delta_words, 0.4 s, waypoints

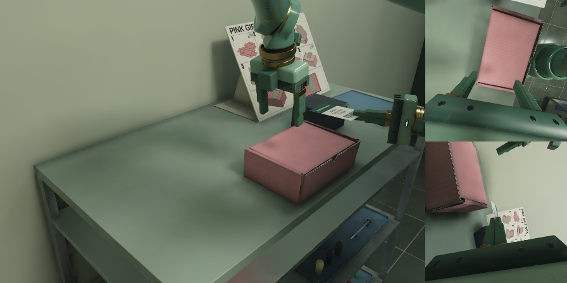R 359 360 855, -91 6 41, -5 -100 5, 0. L 147 311 744, 15 98 14, 70 0 -72, 80. Base. Camera 1290, 0 45 89, 100 -1 0

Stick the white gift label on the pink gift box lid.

R left 51 down 3 near 59 tipnear 2 tipright 2 open 1 L right 0
